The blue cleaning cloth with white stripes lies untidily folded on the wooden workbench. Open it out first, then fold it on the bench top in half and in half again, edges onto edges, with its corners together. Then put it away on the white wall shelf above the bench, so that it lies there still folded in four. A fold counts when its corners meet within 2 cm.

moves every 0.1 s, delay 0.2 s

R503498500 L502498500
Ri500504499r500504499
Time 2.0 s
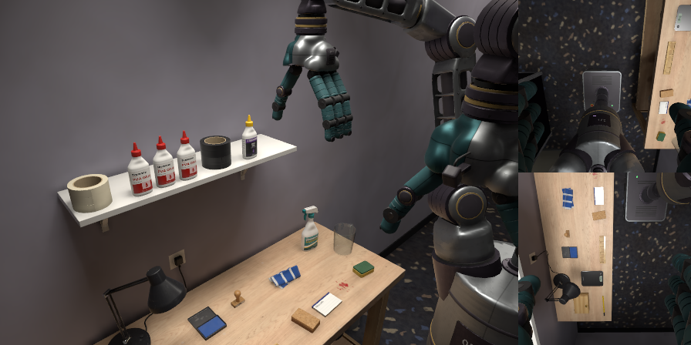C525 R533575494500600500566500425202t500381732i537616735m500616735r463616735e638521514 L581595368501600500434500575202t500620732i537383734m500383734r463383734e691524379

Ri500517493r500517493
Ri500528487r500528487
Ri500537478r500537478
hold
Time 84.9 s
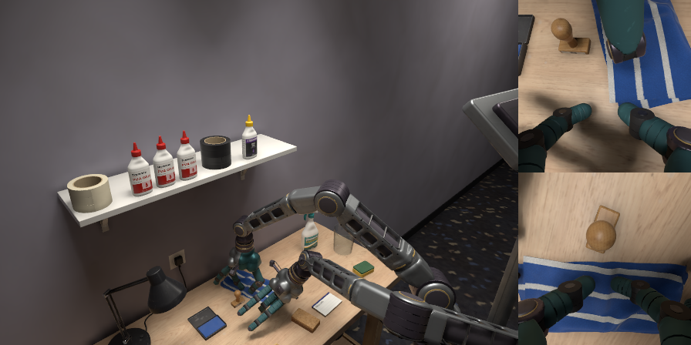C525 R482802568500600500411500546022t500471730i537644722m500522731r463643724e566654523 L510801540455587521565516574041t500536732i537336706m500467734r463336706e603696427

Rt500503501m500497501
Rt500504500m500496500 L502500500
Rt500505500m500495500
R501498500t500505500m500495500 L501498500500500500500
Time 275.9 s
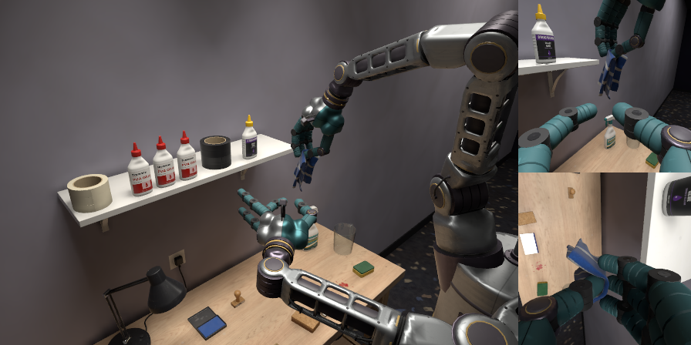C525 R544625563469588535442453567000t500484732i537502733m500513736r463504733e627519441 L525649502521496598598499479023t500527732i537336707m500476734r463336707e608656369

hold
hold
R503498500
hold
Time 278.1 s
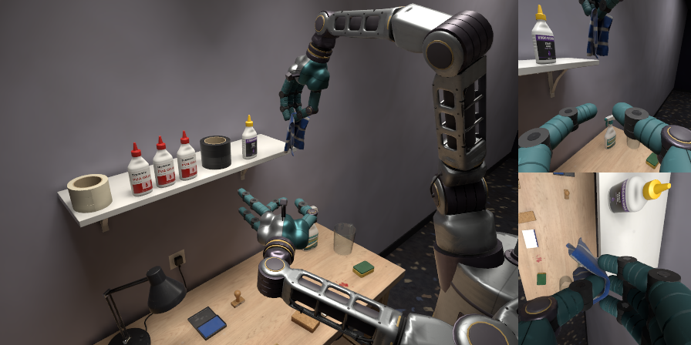C525 R532591580474592530440460569000t500484732i537502733m500513736r463504733e610519458 L525649501521496598598499479023t500527732i537336707m500476734r463336707e608656368

R469496539506500506500
R469495539506500507500
R470495539506500507500
R470496538506499506500
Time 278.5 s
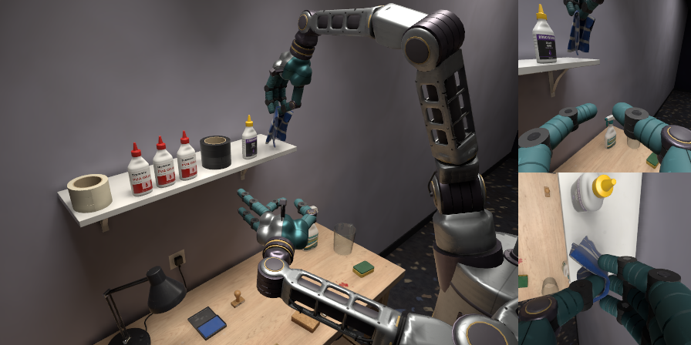C525 R518590597472590534441456567000t500484732i537502733m500513736r463504733e605518474 L525649502521497598598499479023t500527732i537336707m500476734r463336707e608656368

R471496536506499506500
R481496524
hold
R501496499
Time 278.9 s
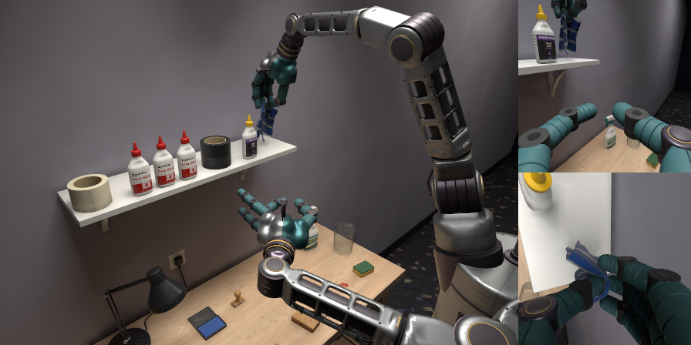C525 R504589612467586539443450565000t500484732i537502733m500513736r463504733e602519490 L525649501521497598598499479023t500527732i537336707m500476734r463336707e608656368

R503496496502500503500 L504497497
hold
R503499501 L502499500
R502499502
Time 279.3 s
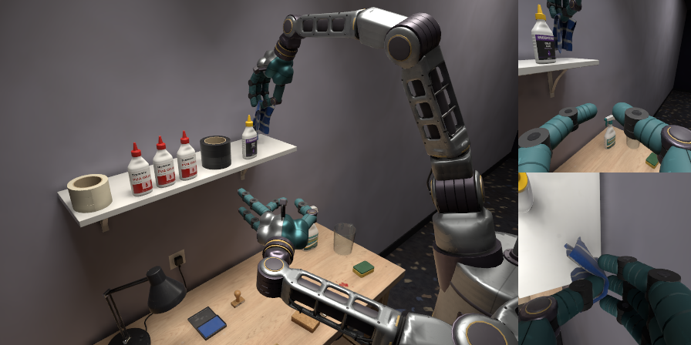C525 R502588615465584540445446564000t500484732i537502733m500513737r463504733e602519491 L525649501521496598598499479023t500527732i537336707m500476734r463336707e608656368

hold
hold
hold
hold
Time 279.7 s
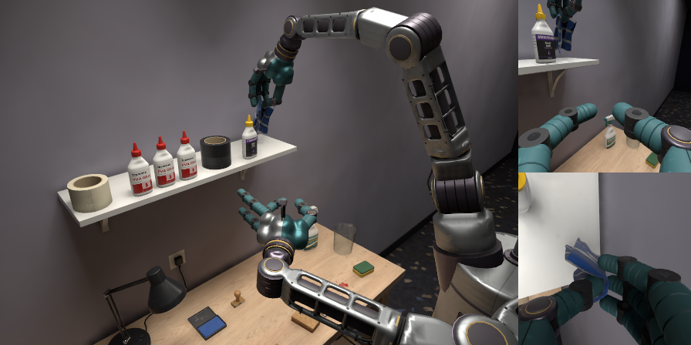C525 R502589615464584541445446564000t500484732i537502733m500513737r463504733e602519491 L525649502521496598598499479023t500527732i537336707m500476734r463336707e608656368

hold
hold
L502498501
hold
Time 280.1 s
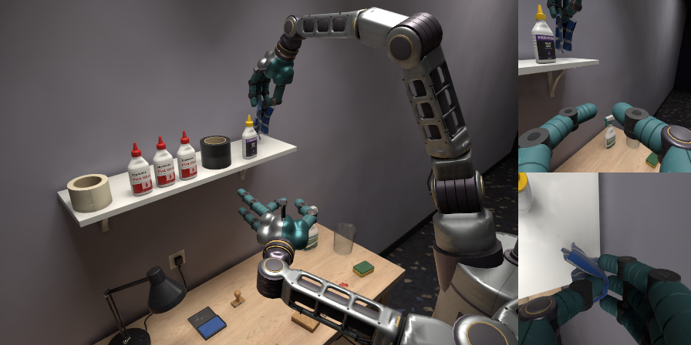C525 R502589615464584541445446563000t500484732i537502733m500513737r463504733e602519491 L525649501521496598598499479023t500527732i537336707m500476734r463336707e608656368

hold
hold
hold
hold
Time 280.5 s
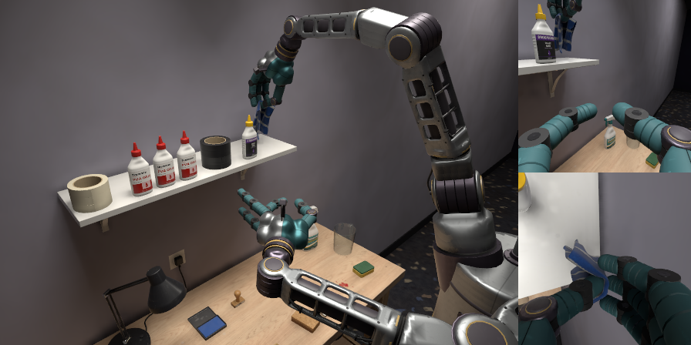C525 R502589615464584541445446563000t500484732i537502733m500513737r463504733e602519491 L525649502521496598598499479023t500527732i537336707m500476734r463336707e608656368

hold
hold
hold
hold
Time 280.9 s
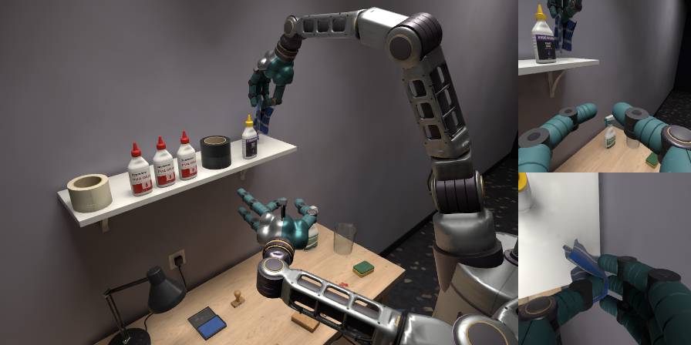C525 R502589615464584541445446563000t500484732i537502733m500513737r463504733e602519491 L525649501521496598598499479023t500527732i537336707m500476734r463336707e608656368

hold
hold
hold
hold
